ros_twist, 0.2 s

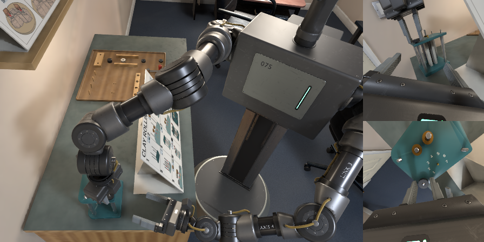R 645 -278 171, 0 0 -100, -99 -16 0, 32. L 600 -182 121, 29 -96 0, -83 -25 -50, 110. Base. Camera 808 41 920, -56 -31 -77, -56 83 7

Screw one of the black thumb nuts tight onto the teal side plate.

right_twist: {linear: {x: 0.001, y: 0.003, z: 0.004}, angular: {x: 0.00, y: 0.00, z: 1.83}}
right_gripper: {position: 0.032}
left_twist: {linear: {x: 0.000, y: 0.000, z: 0.000}, angular: {x: 0.00, y: 0.00, z: 0.00}}
left_gripper: {position: 0.110}
cmd_vel: {linear: {x: 0.000, y: 0.000}, angular: {z: 0.00}}
